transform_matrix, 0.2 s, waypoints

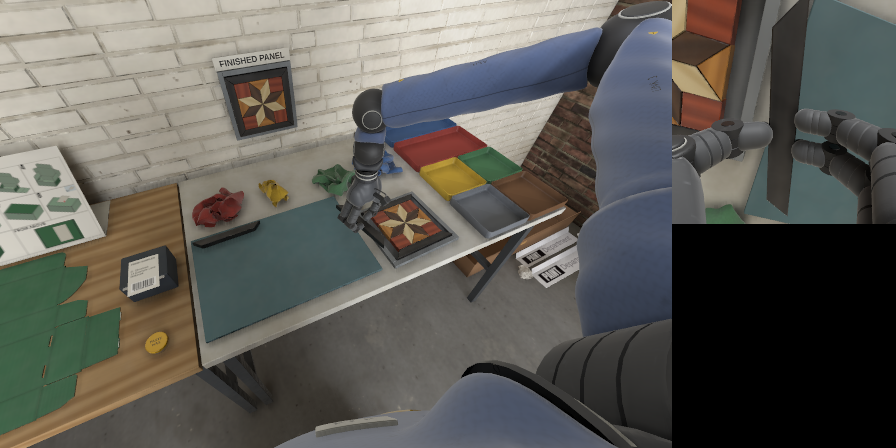R 668 -291 886, 0 0 -100, -36 93 0, 17, tips 0 -22 160, 15 18 161, -15 18 161. Camera 132 -32 1536, 63 -21 -74, -31 -95 0
matrix: -0.932 -0.362 -0.001 0.668 -0.362 0.932 0.004 -0.291 -0.001 0.005 -1.000 0.886; gripper: 0.017; thumb: 0.000 -0.022 0.160; index: 0.015 0.018 0.161; middle: -0.015 0.018 0.161

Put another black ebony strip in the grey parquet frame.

matrix: -0.976 -0.220 -0.004 0.657 -0.220 0.976 -0.003 -0.335 0.004 -0.002 -1.000 0.873; gripper: 0.003; thumb: 0.000 -0.012 0.154; index: 0.015 0.011 0.158; middle: -0.015 0.010 0.157
